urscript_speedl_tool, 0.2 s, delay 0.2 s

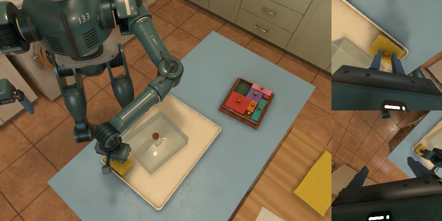R -445 608 355, 0 100 0, 97 0 25, 110. L -176 883 322, 0 100 0, -96 0 26, 27. Base. Camera 1737, 0 86 52, 100 -1 0

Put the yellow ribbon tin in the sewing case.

speedl(in_tool([0.000, 0.000, 0.000, 0.00, 0.00, 0.00]), a=5) # right
rq_move(0) # right
speedl(in_tool([-0.001, 0.001, 0.002, 0.00, 0.00, 0.00]), a=5) # left
rq_move(192) # left
set_base([0.000, 0.000, 0.00])
